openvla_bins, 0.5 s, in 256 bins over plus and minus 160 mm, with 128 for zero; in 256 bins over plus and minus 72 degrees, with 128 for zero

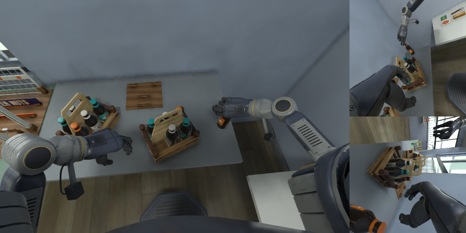R 208 -39 728, -14 -25 96, -98 16 -10, 44, tips 15 17 125, 24 76 126, 6 76 126, -10 40 66, -22 39 60. L -176 123 532, 0 50 87, -79 53 -31, 42, tips 15 -18 124, 24 -75 125, 6 -75 125, -10 -41 66, -21 -40 60. Base. Head -6 60. Camera 855, 0 -50 -87

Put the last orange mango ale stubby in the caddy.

164 111 146 128 131 135 118 128 128 128 128 128 128 128 128 128 128 128 128 128 128 128 128 128 128 128 128 128 112 128 128 128 128 128 128 128 128 128 128 128 128 128 128 128 128 128 128 128 128
